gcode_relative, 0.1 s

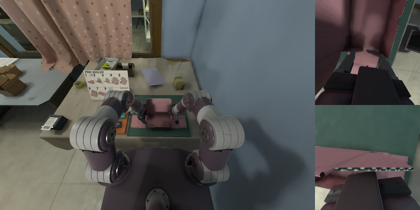R 487 -119 824, 34 18 -92, 25 -96 -9, 0. L 437 101 830, 3 -21 -98, -100 2 -4, 71. Base. Head 0 54. Camera 11 0 1621, 58 0 -81, 0 -100 0

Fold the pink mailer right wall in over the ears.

T2 G91 G1 X3.6 Y-0.4 Z-3.0 A-0.1 B0.8 C-0.1 S70.5
